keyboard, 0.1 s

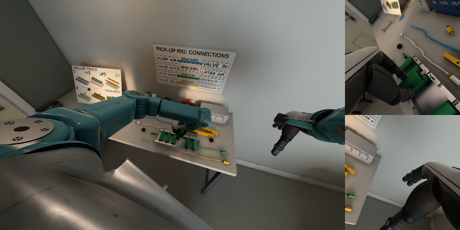R 335 321 200, 0 100 0, 57 0 82, 96, tips 15 -12 123, 21 106 124, 4 106 125. L 38 559 374, 0 100 0, 93 0 -36, 10, tips 15 -29 124, 16 -63 126, 6 -45 63. Base. Head 35 47. Camera 667, 0 73 68, 100 0 0

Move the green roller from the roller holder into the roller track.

L> x10 B 1 -6 0.0
